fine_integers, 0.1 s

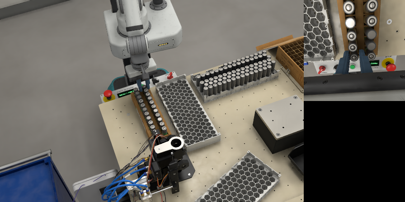R 479 -31 66, 0 0 -100, 14 -99 0, 20. Camera 1484 -107 1144, -65 6 -76, 21 97 -9
47886,-3058,6641,31301,2143,-27,1998

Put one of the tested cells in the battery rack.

47900,-3058,6625,31300,2143,-13,1206
